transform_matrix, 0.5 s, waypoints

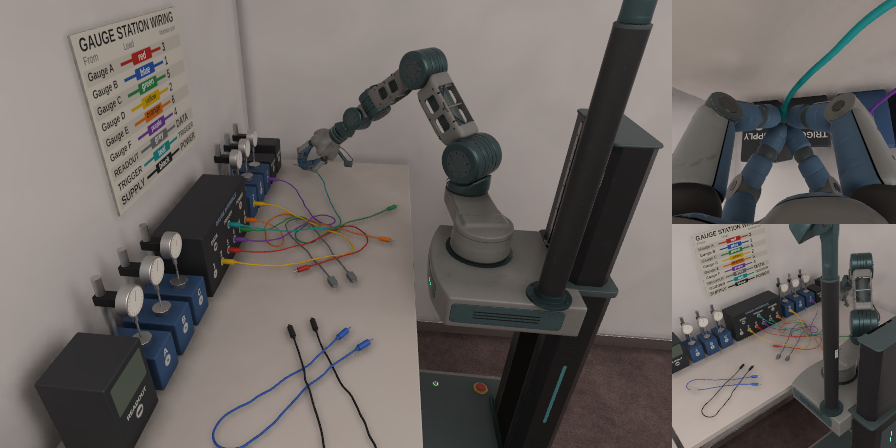R 578 -473 932, 70 -21 -68, 66 55 52, 9, tips 0 -17 155, 16 0 155, 0 11 155, -7 0 154. Base. Camera 287 956 1566, 11 -85 -52, -99 -13 0
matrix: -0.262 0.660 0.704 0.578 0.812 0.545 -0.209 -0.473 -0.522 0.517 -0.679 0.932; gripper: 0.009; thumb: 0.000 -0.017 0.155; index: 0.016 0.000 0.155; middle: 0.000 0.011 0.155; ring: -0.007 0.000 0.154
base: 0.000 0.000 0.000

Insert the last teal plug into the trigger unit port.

matrix: -0.491 0.479 0.727 0.624 0.703 0.711 0.007 -0.467 -0.514 0.515 -0.686 0.922; gripper: 0.000; thumb: 0.000 -0.007 0.150; index: -0.001 0.000 0.146; middle: 0.000 -0.006 0.145; ring: 0.008 0.000 0.144
